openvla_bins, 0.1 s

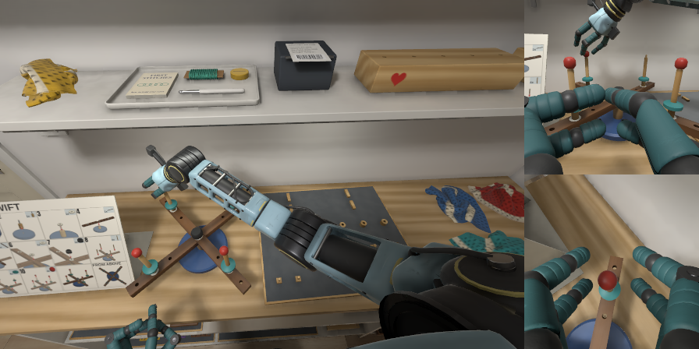R -311 21 666, -63 20 75, 52 -61 60, 40, tips 19 -28 131, 19 28 131, -19 28 131, -19 -28 131. L -233 292 457, 3 -82 57, 100 2 -2, 0, tips 1 0 133, 19 -13 105, -19 -13 106, -19 13 105. Base. Head -24 46. Camera 724, 0 -70 -72

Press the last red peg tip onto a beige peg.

137 130 122 128 128 128 90 128 128 128 128 128 128 128 128 128 128 128 128 128 128 128 128 128 128 1 128 128 128 128 128 128 128 128 128 128 128 128 128 128 128 128 128
